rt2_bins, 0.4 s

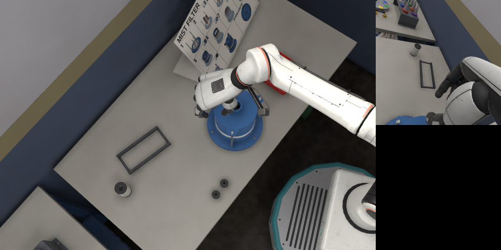R 625 -108 1117, 1 1 -100, 92 40 1, 21, tips 22 36 176, 21 96 178, 9 62 105, -14 57 94, -30 55 84. Camera 474 298 2308, 18 -27 -95, -95 -29 -9

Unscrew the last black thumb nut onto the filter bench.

0 145 69 123 128 130 116 216 128 128 128 128 128 128 128 128 128 128 128 128 128 128 128
